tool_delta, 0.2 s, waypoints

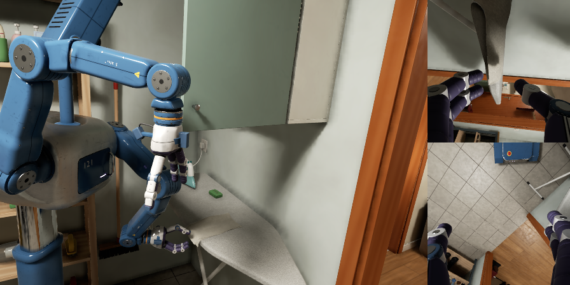R -87 272 595, 0 100 0, 29 0 96, 126, tips 0 -75 146, 12 74 147, -12 74 147. L -70 718 1077, 99 9 14, 9 -100 1, 42, tips 0 30 146, 12 -29 147, -12 -29 147. Camera 1601, 2 26 97, 100 -7 0

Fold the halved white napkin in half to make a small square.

R500500500500500500500 L500500500500500498500t500500500i500500500m500500500
